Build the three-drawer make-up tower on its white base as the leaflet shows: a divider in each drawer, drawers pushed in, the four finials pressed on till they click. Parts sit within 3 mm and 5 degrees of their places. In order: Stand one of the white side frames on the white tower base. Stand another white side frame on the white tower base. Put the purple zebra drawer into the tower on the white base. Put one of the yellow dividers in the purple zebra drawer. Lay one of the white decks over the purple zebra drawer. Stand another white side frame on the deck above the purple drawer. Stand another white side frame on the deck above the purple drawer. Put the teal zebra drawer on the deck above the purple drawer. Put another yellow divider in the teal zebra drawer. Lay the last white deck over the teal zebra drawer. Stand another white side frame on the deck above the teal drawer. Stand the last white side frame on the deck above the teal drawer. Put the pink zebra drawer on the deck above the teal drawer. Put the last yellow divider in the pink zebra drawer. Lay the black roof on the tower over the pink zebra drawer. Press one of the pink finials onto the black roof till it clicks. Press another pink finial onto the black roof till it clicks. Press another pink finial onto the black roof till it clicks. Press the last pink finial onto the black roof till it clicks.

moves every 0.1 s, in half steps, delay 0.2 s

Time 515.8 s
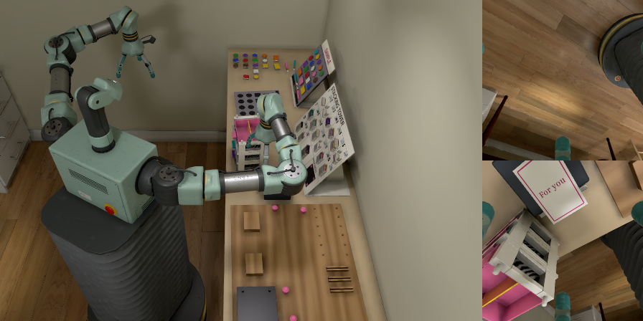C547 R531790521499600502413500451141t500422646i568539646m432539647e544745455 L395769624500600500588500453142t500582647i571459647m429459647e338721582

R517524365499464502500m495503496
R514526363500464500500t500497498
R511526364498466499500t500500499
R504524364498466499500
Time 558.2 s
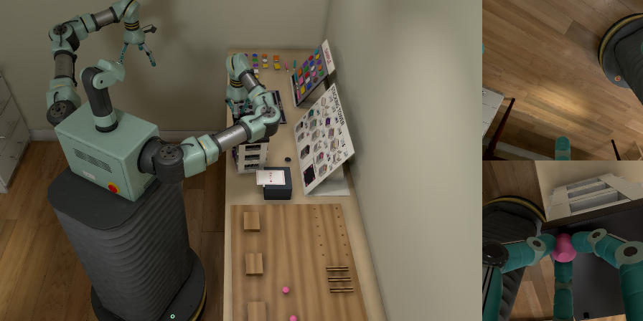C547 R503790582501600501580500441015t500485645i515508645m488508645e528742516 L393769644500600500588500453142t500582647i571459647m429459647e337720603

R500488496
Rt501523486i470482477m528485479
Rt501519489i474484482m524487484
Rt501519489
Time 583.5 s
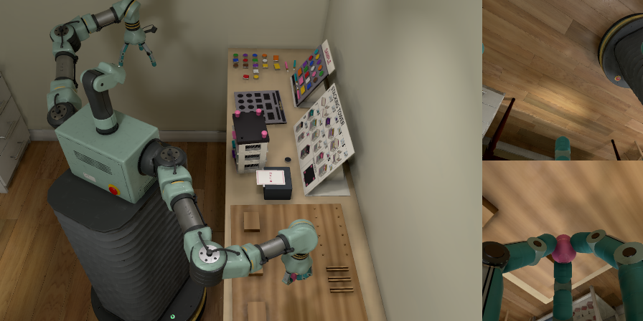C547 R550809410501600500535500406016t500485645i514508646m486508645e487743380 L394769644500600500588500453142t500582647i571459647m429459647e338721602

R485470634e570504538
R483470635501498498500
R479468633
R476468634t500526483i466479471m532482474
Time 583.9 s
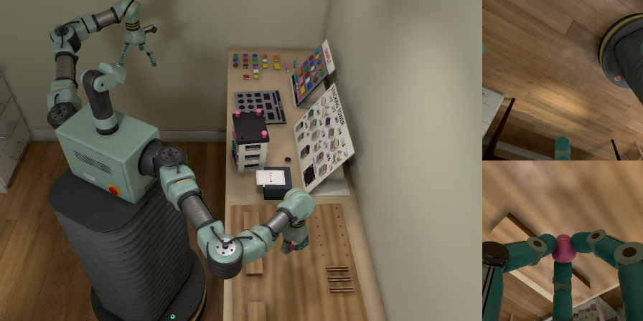C547 R549804434501600499536499407016t500485645i514508646m486508645e498743386 L394769644500600500588500453142t500582647i571459647m429459647e338721602

R472470634e588508571
R470470633e589510581
R467470631500498500500e589510590
R462468630
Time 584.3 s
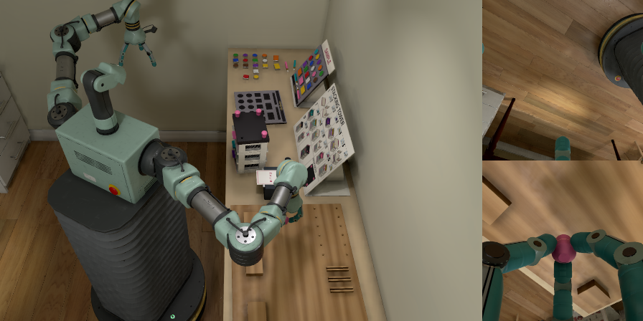C547 R546799458502600499536499407015t500485645i515508646m486508645e512743396 L394769644500600500588500453142t500582647i571459647m429459647e338721602

R456470629
R454470628501498498500
R453470627
R450470628
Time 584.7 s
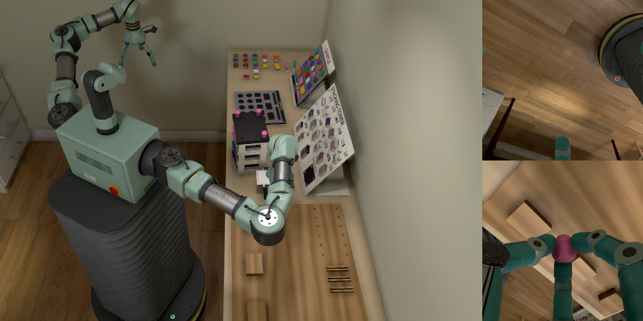C547 R540794481502600499537499407015t500485645i515508646m487508645e527744413 L394769644500600500588500453142t500582647i571459647m429459647e338721602

R446472626
R443474624502498501500
R441474623e532490650
R437474623
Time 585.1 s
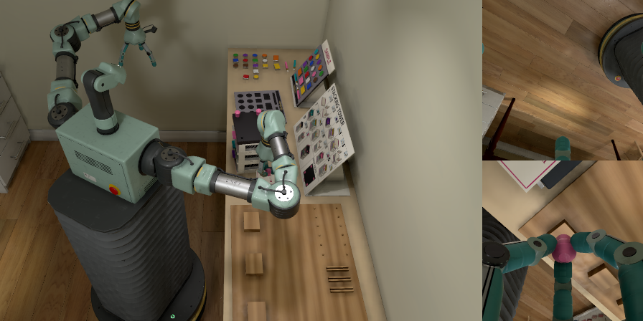C547 R531790504502600499538498407015t500485645i515508646m487508645e539745436 L394769644500600500588500453142t500582647i571459647m429459647e337721602

R433474621501498498500
R432476618
R434478615
R439484606
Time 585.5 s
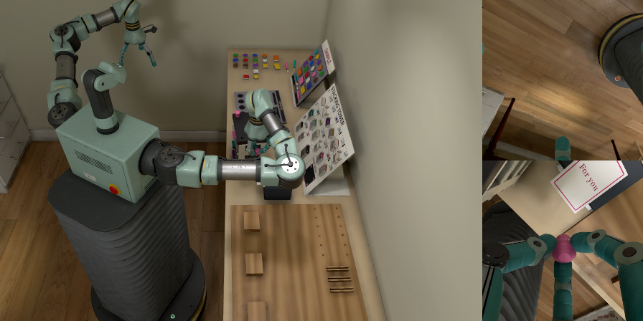C547 R521786526502600500539499408015t500485645i515508646m487508645e543743462 L394769644500600500588500453142t500582647i571459647m429459647e337721602

R452498583
R465512556
R482514527
hold
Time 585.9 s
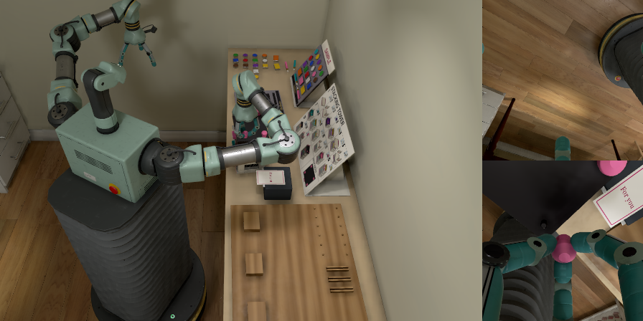C547 R510783545503600499539498408015t500485645i515508646m487508645e541741485 L393769644500600500588500453142t500582647i571459647m429459647e337721602

R498500499
hold
R499498497500498500500
hold
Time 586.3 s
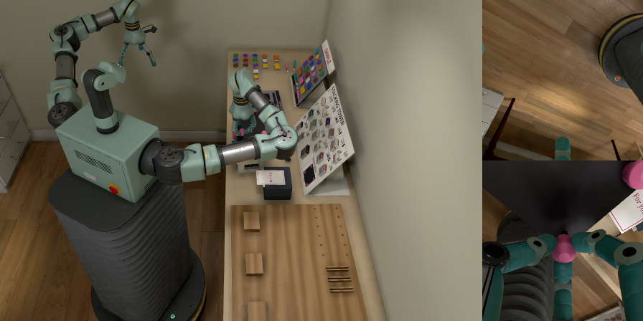C547 R508785549503600500539499408015t500485645i515508646m487508645e540742489 L393769644500600500588500453142t500582647i571459647m429459647e337721602

hold
R499504497t501525484i466479470m531483475
R502510497
R502512497
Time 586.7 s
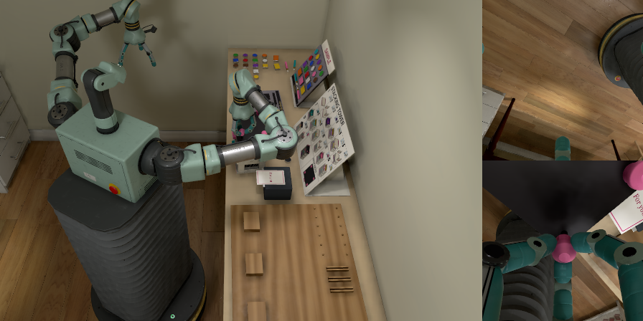C547 R508785549503600500540499408015t500485645i515508646m487508645e540742489 L393769644500600500588500453142t500582647i571459647m429459647e337721602

R502512497
R499510497
R499510497
hold
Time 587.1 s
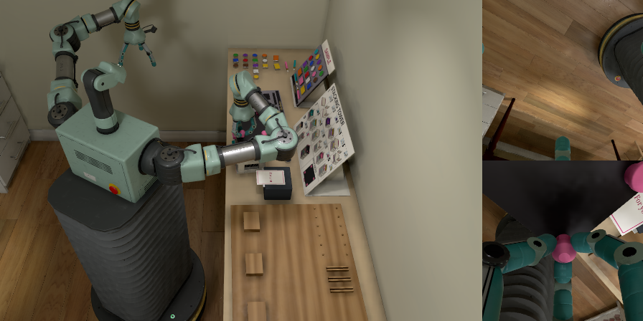C547 R508788549503600500540499408015t500485645i515508646m487508645e540743489 L393769644500600500588500453142t500582647i571459647m429459647e337721602

hold
hold
hold
R498498499
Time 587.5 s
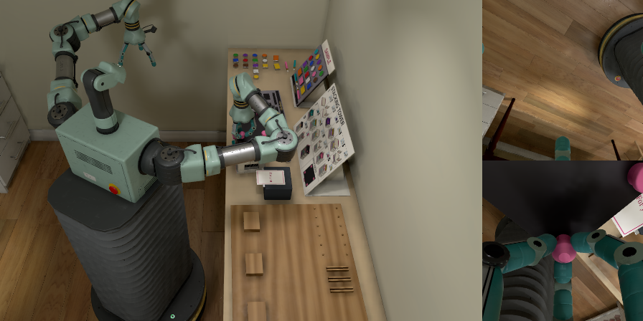C547 R508789549503600500540499408015t500485645i515508646m487508645e540744489 L393769644500600500588500453142t500582647i571459647m429459647e337721602

hold
R498500499
R499506497501500498500
R499510497
R499512497t501525484i466478469m532483475
R499510497
hold
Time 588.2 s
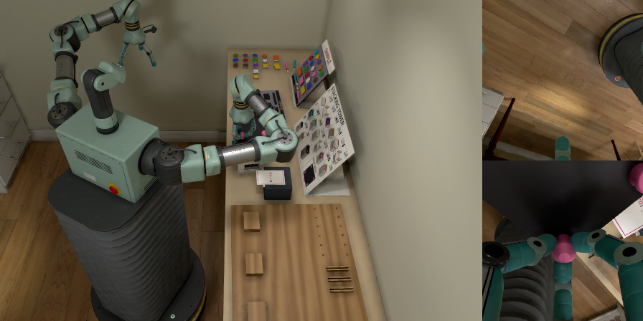C547 R508790549504600500540499408015t500485645i515508646m487508645e540745489 L393769644500600500588500453142t500582647i571459647m429459647e337721602

R501504498
R501500498500500500500
R501494498
R501488498
